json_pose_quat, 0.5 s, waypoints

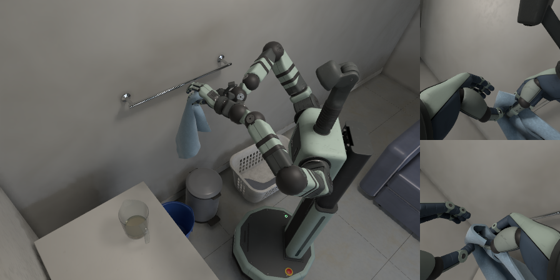R 585 12 1350, 58 81 -1, 81 -58 0, 1, tips 14 29 106, 19 42 106, 5 43 106, -10 38 103. L 567 24 1393, 66 -38 -64, -56 32 -77, 40, tips 13 -13 104, 18 -65 105, 4 -66 105, -10 -66 102. Camera 472 939 2191, 2 -66 -75, -99 -11 8
{"right": {"position": [0.585, 0.012, 1.350], "rotation": [0.323, -0.632, -0.323, -0.626], "gripper": 0.001, "thumb": [0.014, 0.029, 0.106], "index": [0.019, 0.042, 0.106], "middle": [0.005, 0.043, 0.106], "ring": [-0.010, 0.038, 0.103]}, "left": {"position": [0.567, 0.024, 1.393], "rotation": [0.212, -0.453, 0.784, -0.367], "gripper": 0.040, "thumb": [0.013, -0.013, 0.104], "index": [0.018, -0.065, 0.105], "middle": [0.004, -0.066, 0.105], "ring": [-0.010, -0.066, 0.102]}}

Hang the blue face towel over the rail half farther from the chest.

{"right": {"position": [0.585, 0.008, 1.352], "rotation": [0.326, -0.632, -0.323, -0.624], "gripper": 0.000, "thumb": [0.017, 0.064, 0.088], "index": [0.015, 0.022, 0.095], "middle": [0.004, 0.033, 0.100], "ring": [-0.010, 0.039, 0.102]}, "left": {"position": [0.555, 0.042, 1.408], "rotation": [0.211, -0.452, 0.784, -0.369], "gripper": 0.041, "thumb": [0.013, -0.012, 0.104], "middle": [0.004, -0.067, 0.105]}}
